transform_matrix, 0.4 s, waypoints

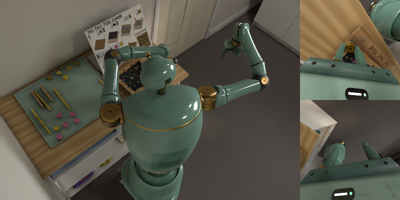R 405 -510 203, 0 0 -100, -17 -99 0, 75. L 464 -101 61, 1 1 -100, -87 49 -1, 31. Base. Camera -499 257 1386, 50 -17 -85, -23 -97 5
right matrix: 0.986 -0.170 0.004 0.405 -0.170 -0.986 0.000 -0.510 0.004 0.000 -1.000 0.203; gripper: 0.075
left matrix: -0.487 -0.873 0.015 0.464 -0.873 0.487 0.009 -0.101 -0.015 -0.009 -1.000 0.061; gripper: 0.031
base: 0.000 0.000 0.000

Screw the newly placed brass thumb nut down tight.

right matrix: 0.986 -0.169 0.002 0.405 -0.169 -0.986 -0.001 -0.510 0.002 0.000 -1.000 0.203
left matrix: -0.491 -0.871 0.018 0.464 -0.871 0.492 0.004 -0.101 -0.012 -0.014 -1.000 0.061; gripper: 0.022
